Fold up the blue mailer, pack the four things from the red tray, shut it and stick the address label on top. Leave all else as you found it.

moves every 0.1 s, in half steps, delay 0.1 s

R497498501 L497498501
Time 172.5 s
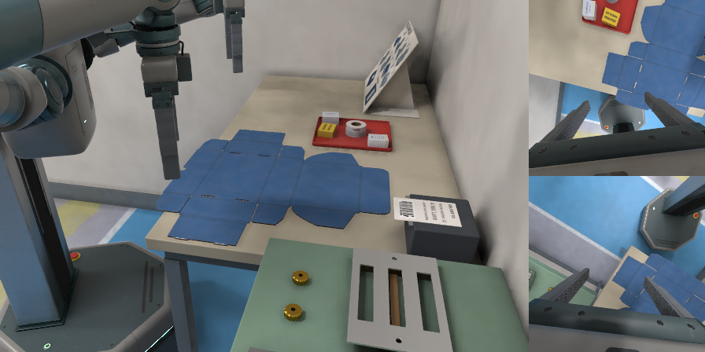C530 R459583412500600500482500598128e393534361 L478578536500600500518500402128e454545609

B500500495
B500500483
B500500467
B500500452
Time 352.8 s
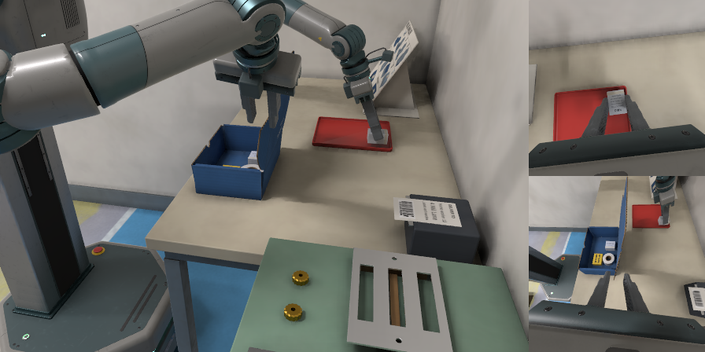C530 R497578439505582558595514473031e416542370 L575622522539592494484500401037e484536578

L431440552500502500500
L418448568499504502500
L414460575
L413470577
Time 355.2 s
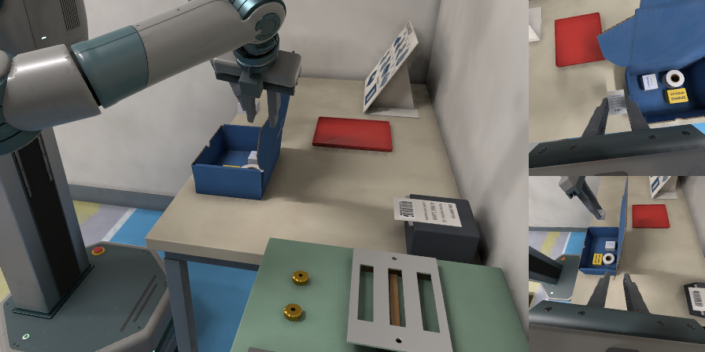C530 R497578439505582558595514473031e416542370 L486604522538592491478500402037e479526609

L464506397e533514375
L465528404
L470552414
L476572441
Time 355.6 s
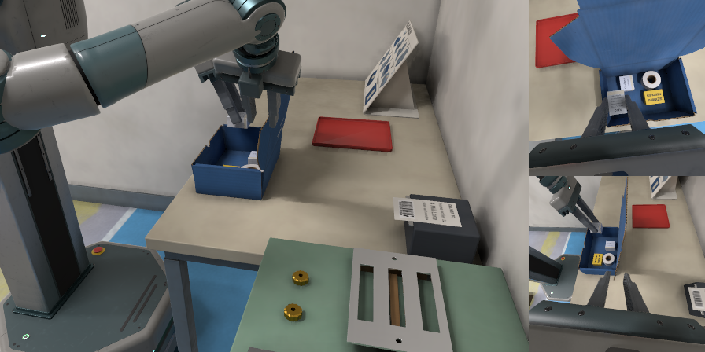C530 R497578439505582558595514473031e416542370 L481608504538592492479500402037e484531588

L490574466
L502570486
L507564494
L505550498
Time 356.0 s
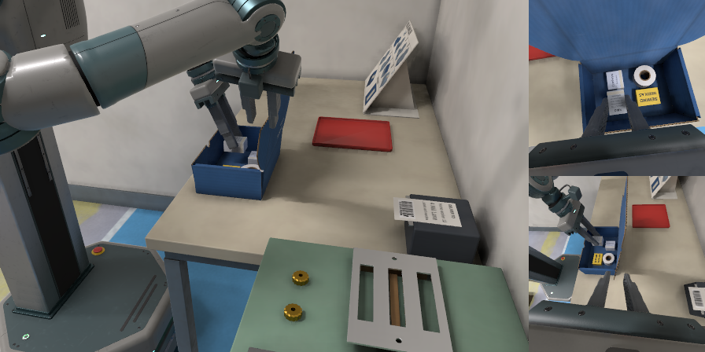C530 R497578439505582558595514473031e416542370 L480621499538592491478500402037e483540582

L503538499
L500528500
L500518500
L500510500
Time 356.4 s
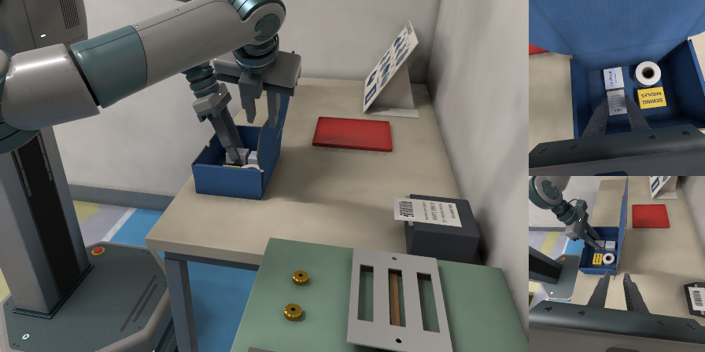C530 R497578439505582558595514473031e416542370 L481627499538592491478500402037e482544582

hold
hold
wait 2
L497498503500500500517
hold
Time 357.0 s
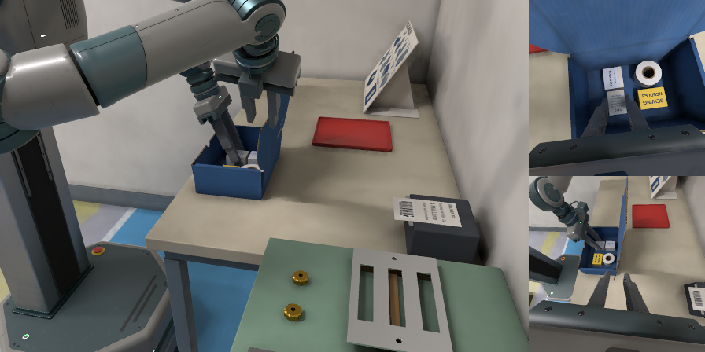C530 R497578439505582558595514473031e416542370 L481628498538592491478500402037e482544582

hold
L499498502
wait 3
L497474501
L495450502500500500503
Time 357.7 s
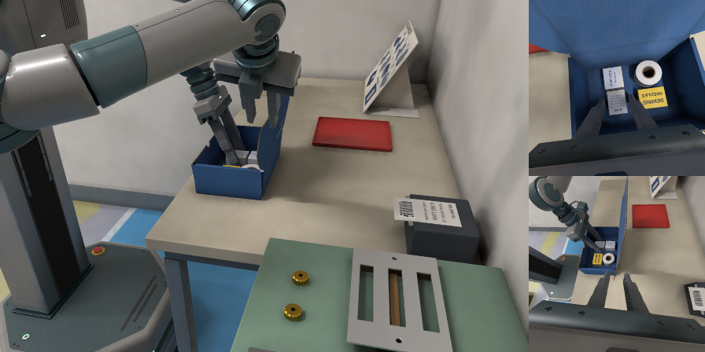C530 R497578439505582558595514473031e416542370 L481628499538592491478500402054e482544582

L499428504500498500500
L501418509499494502495
L507412516499490504495
L513408522498486506500
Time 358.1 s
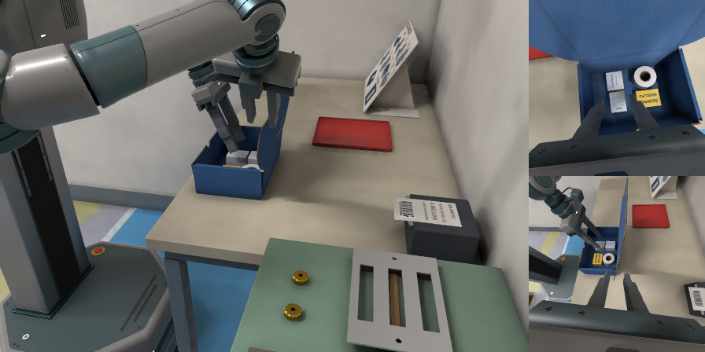C530 R497578439505582558595514473031e416542370 L481616499538592491480499402049e484535583

L515412532499476508495
L517418539497468512500
L519424549496462516497
L522426552496460516494
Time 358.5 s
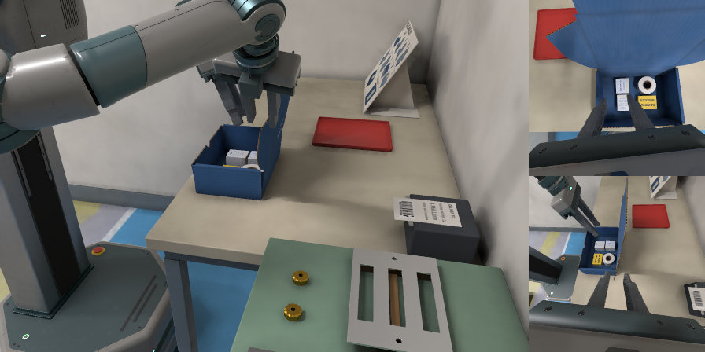C530 R497578439505582558595514473031e416542370 L484601505533594495495497400044e484526590

L522430552496458516500
L522432546496458516500
L522436541496458516500
L525438540496458516497
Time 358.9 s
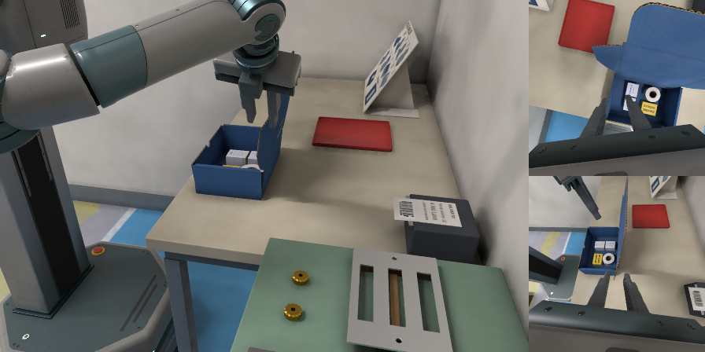C530 R497578439505582558595514473031e416542370 L488588513525597500521494402042e483519598

Re505504504 L523442539496456516500e492468531
L524444536495456517500
R499498504492500503500 L526448532495456517500
R500496506485502505500 L527452528495456517496
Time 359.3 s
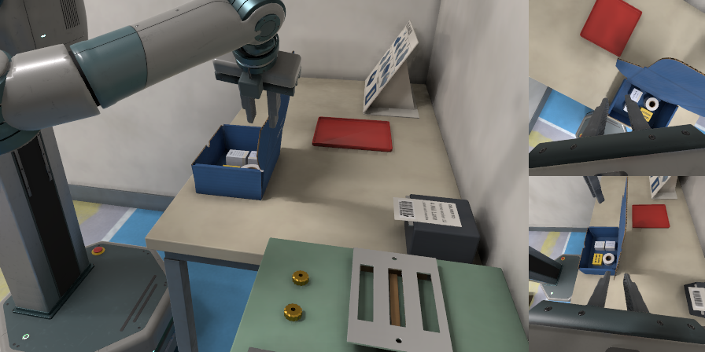C530 R497578439505582558595514473031e417542370 L492578520514599502546495412039e481514604

R501496509480502507500 L530460523496456516500
R499496508479502509500 L534470518496456516500
R499496508479502509500 L536480512496456516500
R499494508477502508500 L541490506494458515497
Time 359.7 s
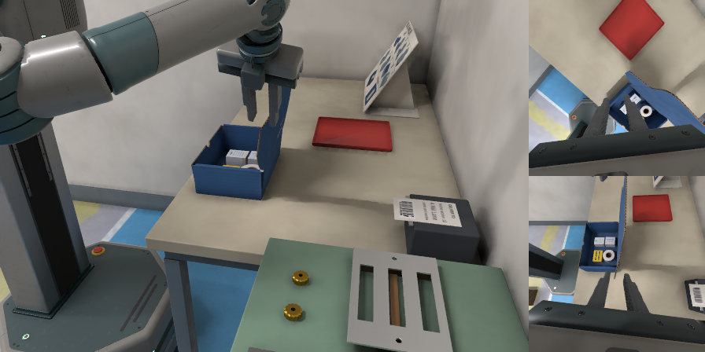C530 R497578440501588548594515471031e422538373 L498572523503600502569499427035e480512605

R497494507477502508500 L544498503494458515500
R498492510478502506500 L549502501494456515500
R496496509479504509500 L553502498496456516500
R499496508480504507500 L552504495496456516500
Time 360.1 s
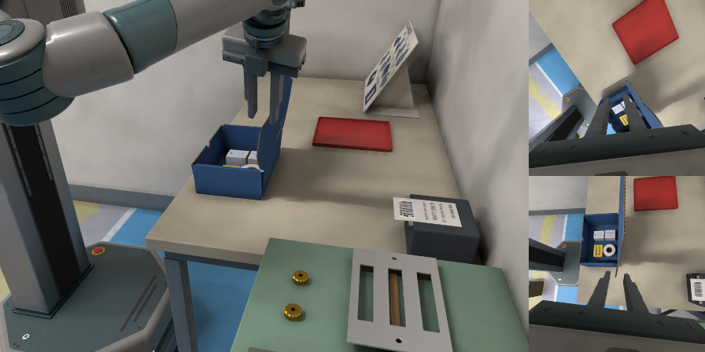C530 R497577442498593536593515467031e427533377 L506572524493600498585505448032e481514604

R499496508479502509500 L545506495496458516500
R500494506477502508500 L536508497495460513503
R499494508477502508500 L525516497496468511500
R497494507480502507500 L515524495497474507497
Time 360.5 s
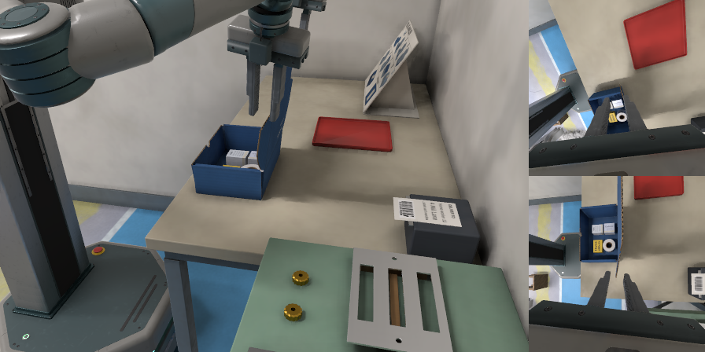C530 R497577443493597524592516464031e433529382 L514573523484598492595513471035e482516601

R498496506485502505500 L506520496499484504500
L501510496
hold
hold
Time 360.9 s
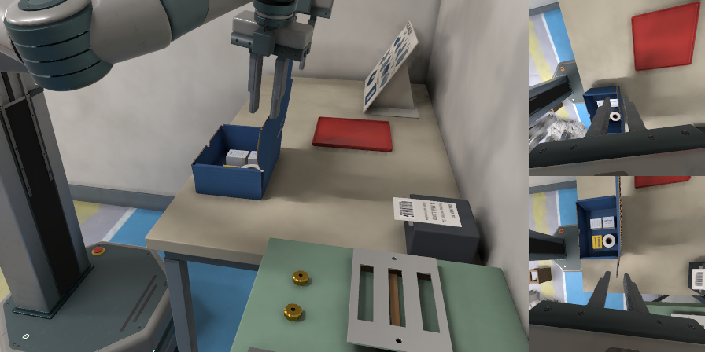C530 R497576444491598516591515461031e435528385 L516576522482598490597515480030e482518601

hold
hold
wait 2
R501498498 L502498501 B498500500
R505498498 L507498499 B496500500
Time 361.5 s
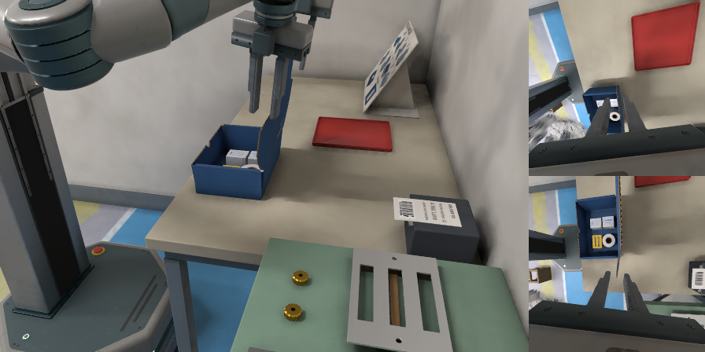C530 R497576444491598516591515461031e435528385 L516576522483598490597515480030e482518601

R510498497 L510496497 B494500499
R513496499 L512496496 B493500499
R519498497 L517498496 B491500500
R523498496 L521498496 B489500500
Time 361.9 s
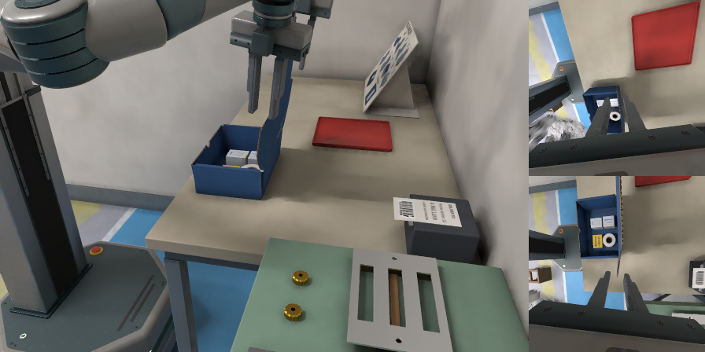C530 R497576443491598516591515461031e433527387 L516576522483598490597515479030e479518599

R526498495 L526498495 B488500500
R526498493 L528496494 B487500500
R532498491 L532498491 B486500500
R533498492 L533498492 B485500500
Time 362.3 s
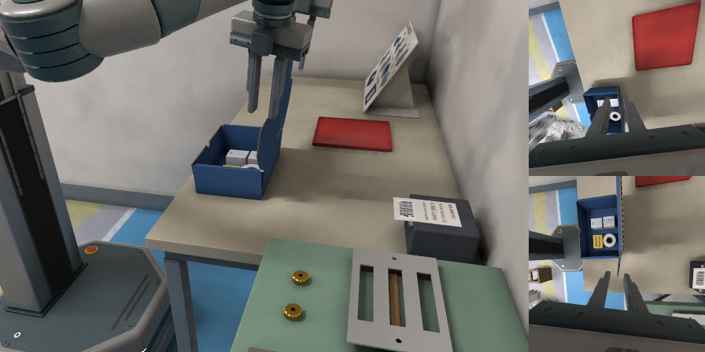C530 R496576444490598516591515461031e430526391 L516576522482598490597515479030e475518596

R535498493 L533498492 B484500500
R535498493 L535498493 B483500500
R535496493 L535498493 B484500500
R535496493 L536498491 B484500500
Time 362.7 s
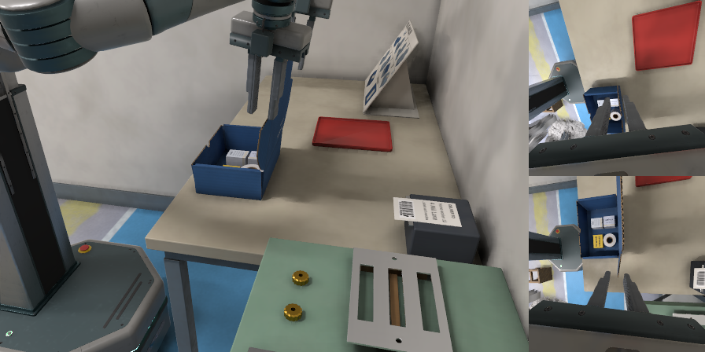C530 R496576444490598516591515461031e427525397 L515576522482598490597515479030e469517592

R536498491 L536498491 B484500500
R533500492 L533500492 B485500500
R531498493 L531498493 B486500500
R530498495 L529498492 B487500500
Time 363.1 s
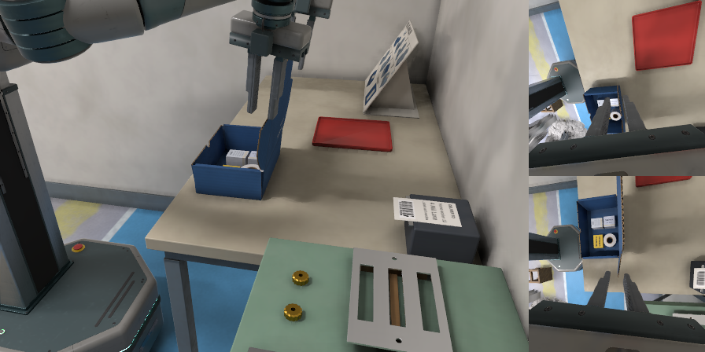C530 R496576444490598516591515461031e423523404 L515576522482598490597515479030e464517586

R526498493 L526498493 B488500500
R524498495 L524498495 B489500500
R519498495 L519498497 B491500500
R514498497 L514498497 B493500500
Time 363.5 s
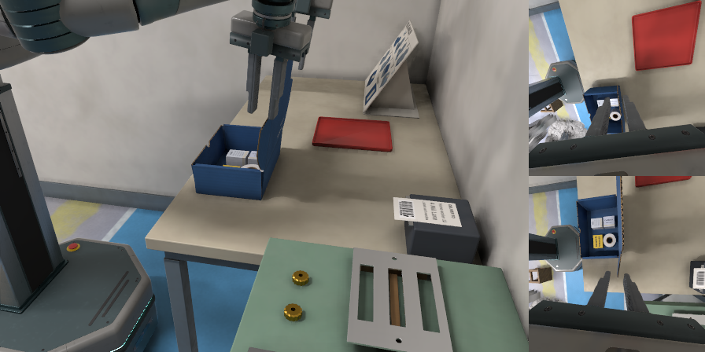C530 R496576444490598516591515461031e421522409 L516576522482598490597515479030e459516581

R512498498 L512498498 B495500500
R507500499 L507500499 B496500500
R503498499 L503498499
hold
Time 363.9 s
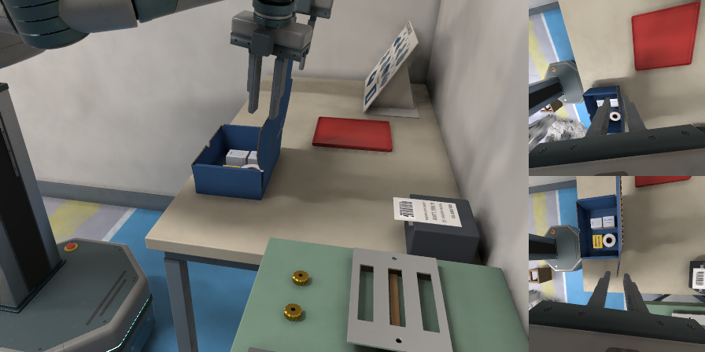C530 R497576444491598516591515461031e421521412 L516576522483598490597515480030e458516579

hold
hold
hold
hold
hold
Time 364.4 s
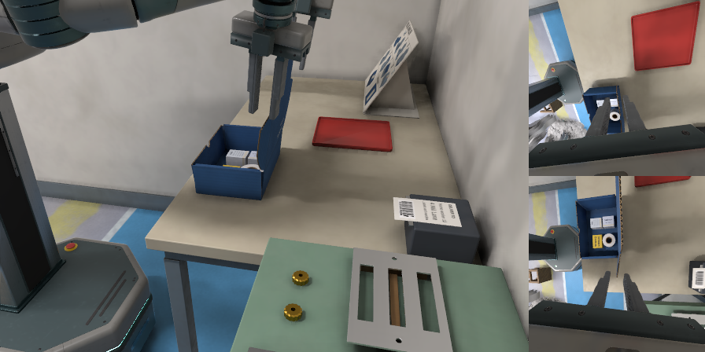C530 R497576444491598516591515461031e421521411 L516576522483598490597515480030e458516579

R496496500e506504511 L496496500e500506485
hold
Re507510514 Le498512484
hold
Re508516516 Le499520480
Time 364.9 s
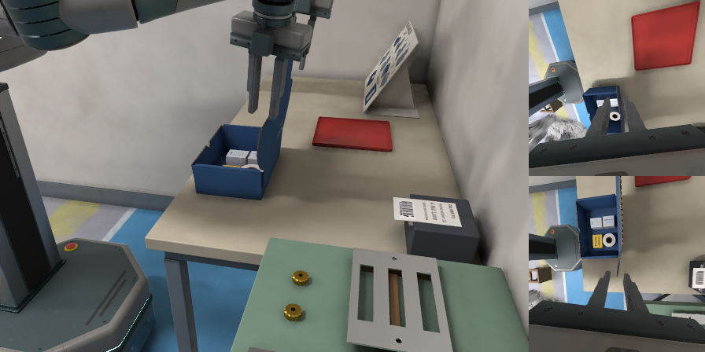C530 R497576443491598516591515461031e421523411 L516576522483598490597515480030e458517579

Re508520516 Le500524478
Re508524518 Le498526478
Re510522519 L497496501e499524476
R497496501e509520521 Le497522475
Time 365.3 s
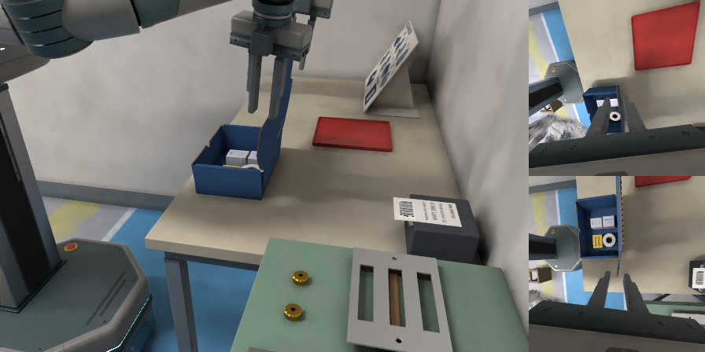C530 R497576443491598516591515461031e421526412 L516576522483598490597515480030e458521577

Re509520521 Le497524475
Re508520523 Le498524473
Re508520523 L496498500e496524473
Re508518523 Le496522473
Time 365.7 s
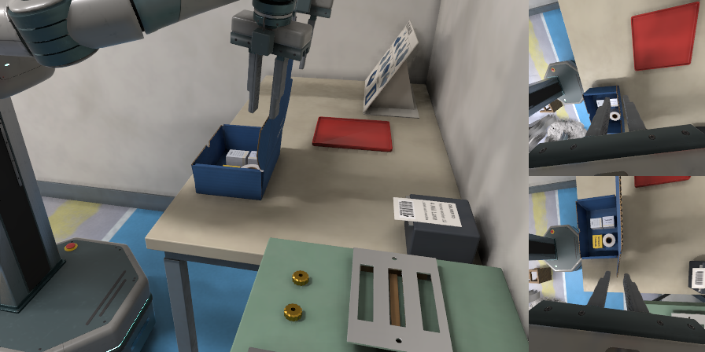C530 R497576444491598516591515461031e422530414 L516576522483598490597515480030e457524575

R497498501e507516520 Le496518473
Re507512520 Le497516475
Re506510517 L495500502e498514478
R497500501
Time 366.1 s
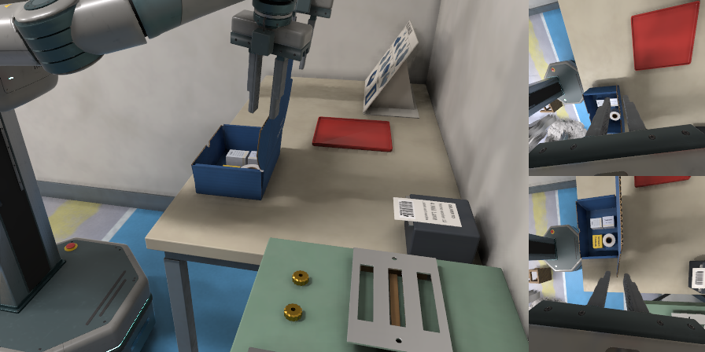C530 R497576443491598516591515461031e422532416 L516576522483598490597515479030e457527574

hold
R496500500 L497500501
hold
hold
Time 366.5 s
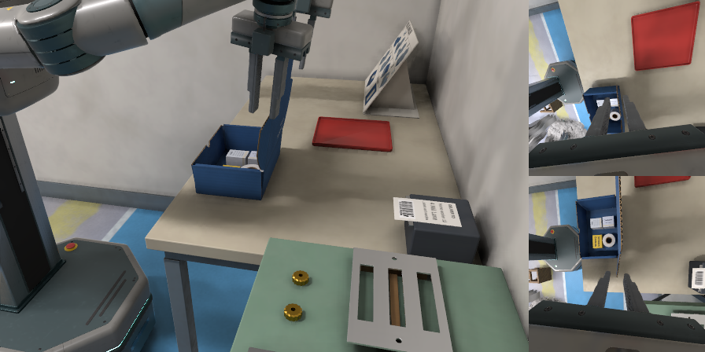C530 R497576444491598516591515461031e422532416 L516576522483598490597515480030e456527573

hold
R497502503500500500495 L496502500500500500496
R496518505 L492516499
R494534509500500500497e499512497 L488532497500500500495
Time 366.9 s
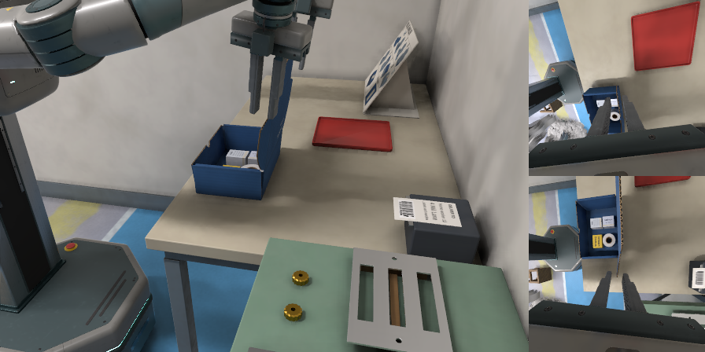C530 R497577444491598516591515461026e422533416 L516577522483598490597515480026e457528574

R493546506 L488544497
R491548505500500500496 L491546496500500500496
R491548505 L488548497
R493546508 L486544497
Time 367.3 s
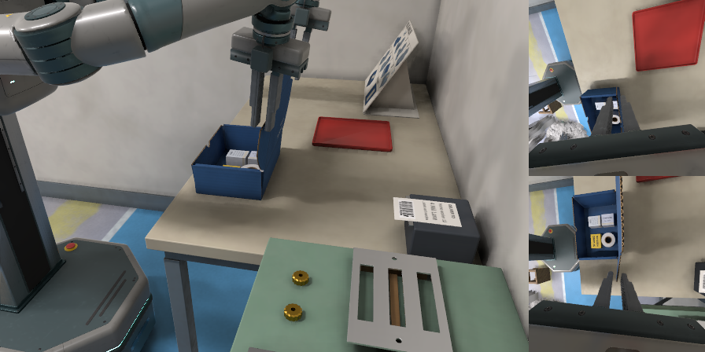C530 R496586445490598516591515461018e421537413 L515585521483598490597515479018e457533577

R493532506 L488530497
hold
L496502500
R497498501500500500496 L496498500500500500496
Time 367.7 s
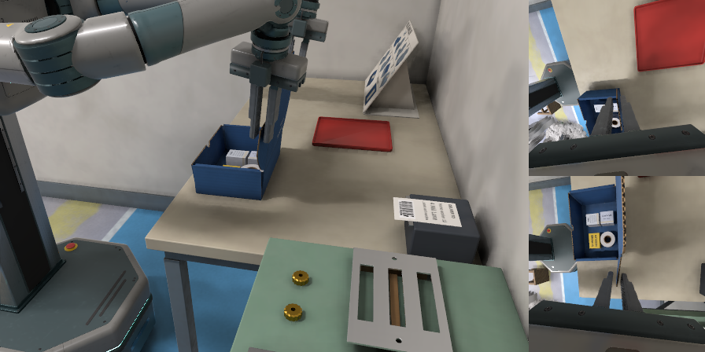C530 R496590445490598516591515461018e421539412 L514589521483598490597515479018e458535579

hold
R497498501500500500496 L497498501500500500496
R497498501500500500496
R497498501501500498496 L497498501500500500497
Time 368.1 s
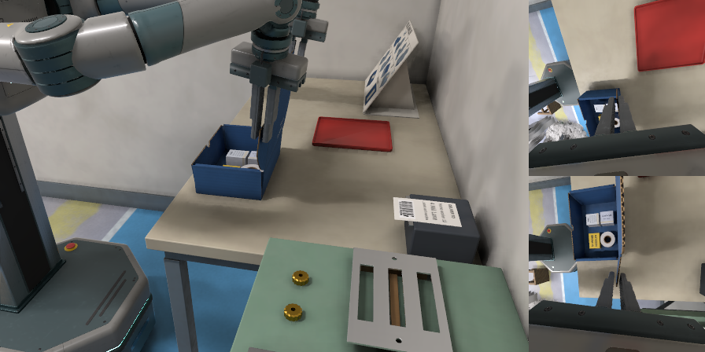C530 R496590445490598516591515461010e421539412 L514589521482598490597515479010e458535578

R497498501501500498497
L496498500500500500497
R496498500500500500497
hold
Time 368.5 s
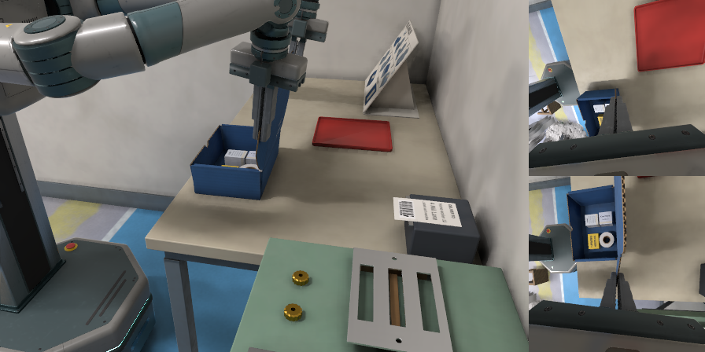C530 R496590445491598516591515461002e421539412 L514589521482598490597515480002e458535578

hold
hold
L497498501500500500505
R497498501500500500505
hold
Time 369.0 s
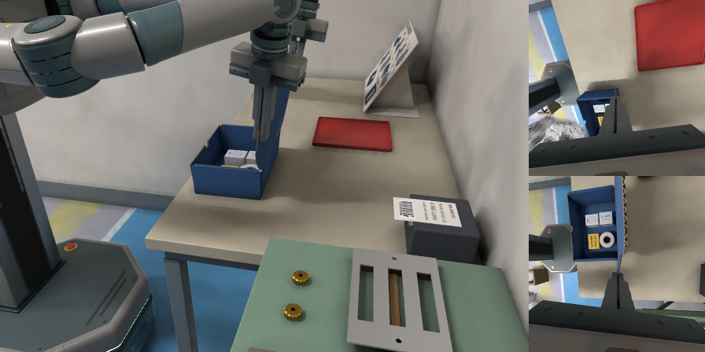C530 R496590445491598516591515461002e421539412 L514590521482598490597515479002e458535578

hold
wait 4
L495496502
R495498502
hold
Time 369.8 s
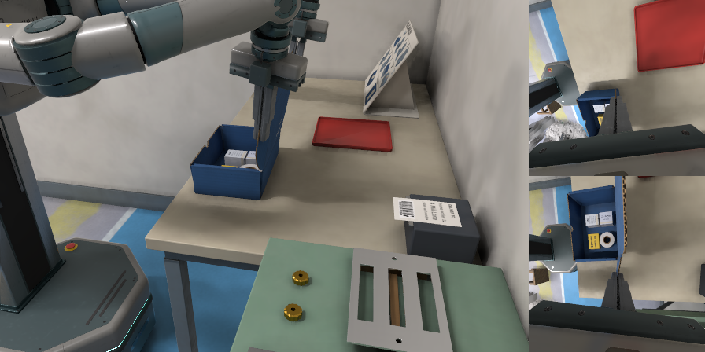C530 R496590446491598516591515461002e421539412 L514590521482598490597515480002e458535579

hold
hold
R492498503497514501500 L490496503503484499500
R487496506496528500500 L484494502505468498500
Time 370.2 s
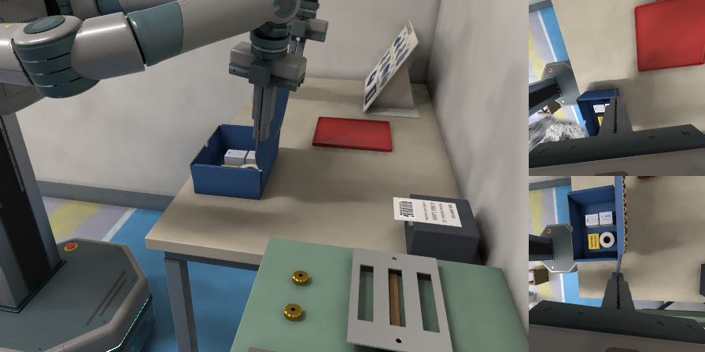C530 R495590446491598516591515461002e421539411 L513589521483598490597515480002e458535579

R484496508494538500500 L478494502505458498500
R483494510493542501500 L476494501505454498500
R482494512493542501500 L477496499505454498500
R482494512493540501500 L479496498505454498500
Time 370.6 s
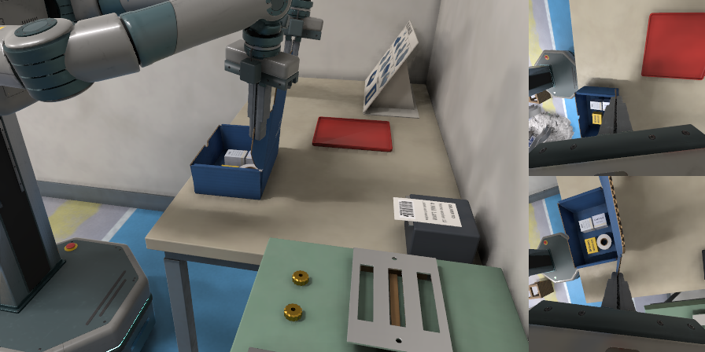C530 R493589447494599514580513441002e419540407 L510589521487599490599514505002e457535587

R482496512494540500500 L480496496505456498500
R484496513494538500500 L480494496506456496500
R486496514496538500500 L479496494506456496500
R486496514496538500500 L479496494505458498500
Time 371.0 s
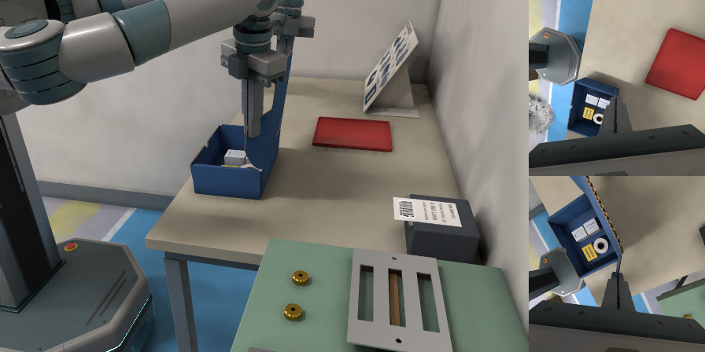C530 R491589449498599511563510423002e417540404 L507589521492599490594511532002e457535591

R486496514496538500500 L479496494505458498500
R485496516494536498500 L480498492503458497500
R487496516494536498500 L478498491504458495500
R487496516494538498500 L478498489504458495500
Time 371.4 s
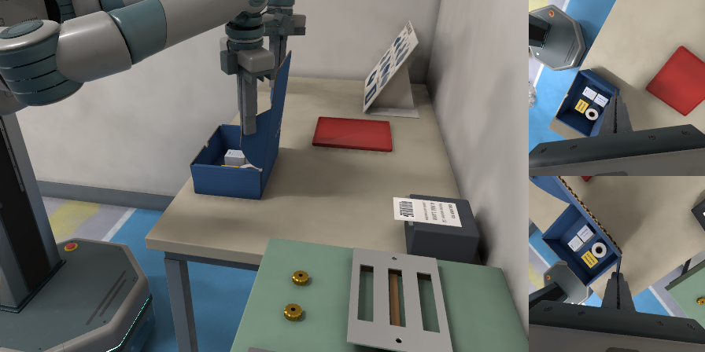C530 R489589451501600508544507411002e416539403 L504588519496600491583508556002e456534593

R489496517494538498500 L478498489504458495500
R489498517495540496500 L479498487504456495500
R488498519496540494500 L479498487503454493500
R488500519496540494500 L478498485501454492500
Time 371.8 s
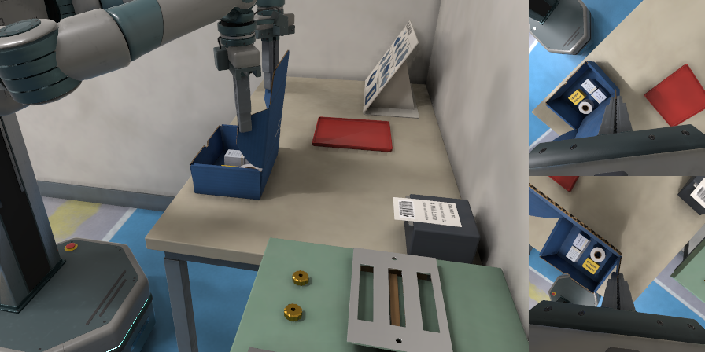C530 R487589454505600504521503402002e416539403 L501588517501600493565504576002e456533594

R488500519497540492500 L480500485501456492500
R488500519497538492500 L479500487500458489500
R488502519497536490500 L479502487498460488500
R489502517496534488500 L479502487498462488500
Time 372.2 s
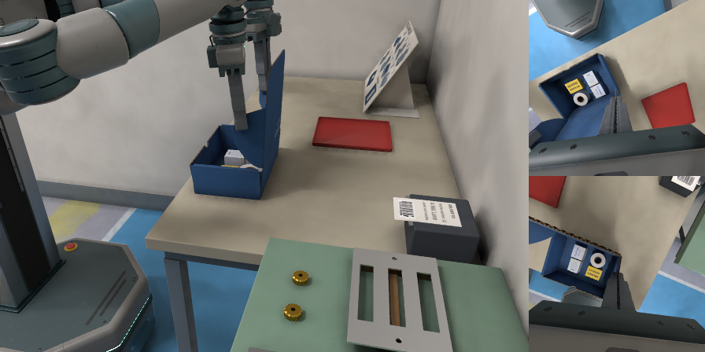C530 R485589457510599500497500400002e415539402 L498589515509600496543500590002e456532595

R487504516498530488500e497498497 L481502488496466488500
R486504514499526487500 L482504491496470488500e499496502
R485504511497520486500 L483504493495478485500
R485504509498514484500 L482504497496482483500
